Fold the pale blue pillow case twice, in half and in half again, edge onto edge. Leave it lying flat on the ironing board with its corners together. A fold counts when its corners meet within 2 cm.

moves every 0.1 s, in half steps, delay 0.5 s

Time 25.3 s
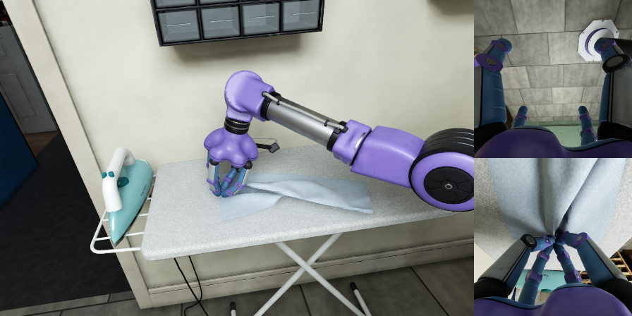C531 R481611397471596499441482421002t500490679i515503678m501512682r488500683 L451566225500600500565500576195t500610679i610500679m500390679r390500679

Ri459496466
hold
hold
R504484502504500500500
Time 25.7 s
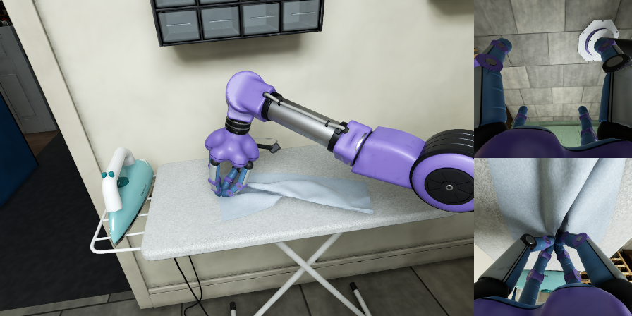C531 R481611398472596499441482421000t500491678i514504678m501511681r491501681 L451566225500600500565500576195t500610679i610500679m500390679r390500679

R507466503509500500500
R506444505513500500500t500527480i462496469m499455462r544499461
R508432506517502502500t500522485i468496477m499462471r537499470
R510422511519502502500t500517489i475496484m499469478r530499478
R515418516521502503500t500518488i474496482m499468476r532499476
R519418525521502503500t500521485i470496478m499464472r536499471
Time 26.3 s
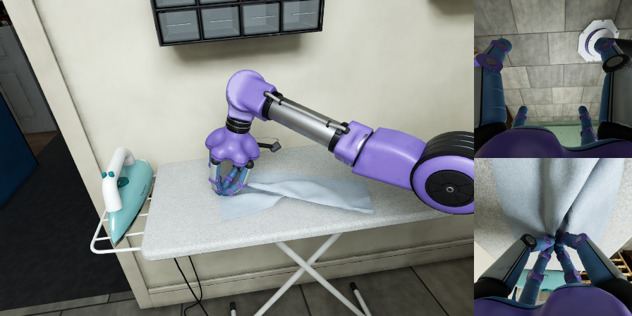C531 R482608398471596502441484421000t500492677i513504677m501511680r492501681 L451566225500600500565500576195t500610679i610500679m500390679r390500679

R526424533521504503500t500524483i466496474m499460468r540499467
R533430542522504504500t500527480i462496470m499456463r543499462
R536436546522504504500t500530478i459496466m499453458r546499457
R533442547521504503500t500527480i462496470m499456463r543499462
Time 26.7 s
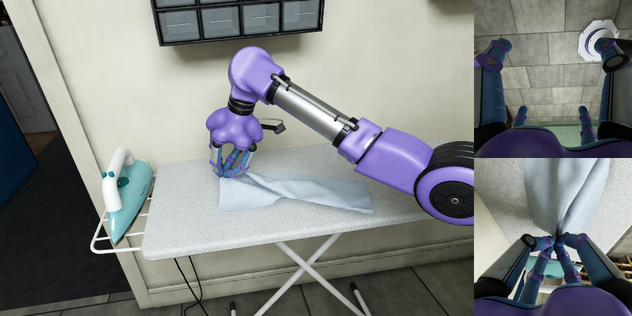C531 R484592401470594516440494420000t500491678i513504678m501511681r491501681 L451566225500600500565500576195t500610679i610500679m500390679r390500679

R531448546519504502500t500526481i463496471m499457464r542499464
R527456540517504502500t500521486i470496479m499464473r535499472
R526460535515504501500t500515491i478496486m499472481r528499481
R522468528513502502500t500514492i480496488m499474483r525499483
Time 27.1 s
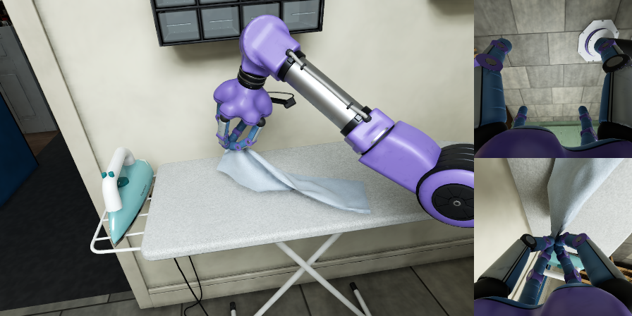C531 R490579408468590529438503421000t500492677i513504677m501511680r492501680 L451566225500600500565500576195t500610679i610500679m500390679r390500679

R517472524510502503500
R511486514506502501500
hold
R500500500502500501500
